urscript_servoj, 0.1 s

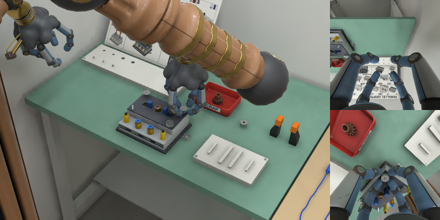R joints 35 51 -107 91 50 -77 -116, 573 -57 81, 0 0 -100, -100 -3 0, 30, tips 0 -25 179, 25 0 179, 0 25 179, -25 0 179. L joints 9 -37 3 144 3 -79 -48, 380 303 221, 46 7 -88, -72 61 -33, 50, tips 0 35 179, 35 0 179, 0 -35 179, -34 0 179. Torso joints 645. Base. Camera -348 -800 1102, 56 50 -66, 67 -74 0
servoj([0.6180, 0.8898, -1.8651, 1.5810, 0.8671, -1.3521, -2.0246]) # right
rq_move(215) # right
set_thumb([0.000, -0.025, 0.179]) # right
set_index([0.025, 0.000, 0.179]) # right
set_middle([0.000, 0.025, 0.179]) # right
set_ring([-0.025, 0.000, 0.179]) # right
servoj([0.1613, -0.6415, 0.0517, 2.5113, 0.0576, -1.3831, -0.8366]) # left
rq_move(190) # left
set_thumb([0.000, 0.035, 0.179]) # left
set_index([0.035, 0.000, 0.179]) # left
set_middle([0.000, -0.035, 0.179]) # left
set_ring([-0.034, 0.000, 0.179]) # left
set_torso([0.645])
set_base([0.000, 0.000, 0.0000])

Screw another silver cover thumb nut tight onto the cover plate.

servoj([0.6018, 0.9320, -1.8982, 1.5796, 0.9129, -1.3151, -2.2340]) # right
set_ring([-0.024, 0.001, 0.178]) # right
rq_move(191) # left
set_thumb([0.000, 0.034, 0.178]) # left
set_index([0.035, 0.000, 0.178]) # left
set_middle([0.000, -0.034, 0.178]) # left
set_ring([-0.034, 0.000, 0.178]) # left
set_base([0.000, 0.000, 0.0006])
